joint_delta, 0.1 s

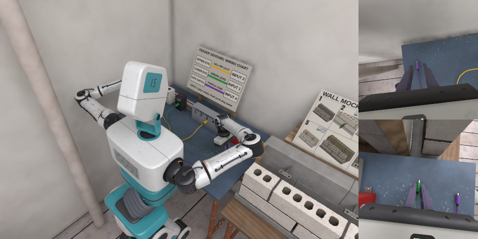R joints 106 25 -116 94 -83 86 -22, 471 -185 34, -2 -29 -96, -100 6 0, 13. L joints 126 93 -114 119 78 -108 113, 327 513 116, 0 29 -96, 100 1 0, 34. Torso joints 304. Base. Camera -391 -615 1130, 55 52 -66, 69 -72 0

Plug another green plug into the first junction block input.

R527498501525497501443487 L499501499501499502500500 T501 B500500500
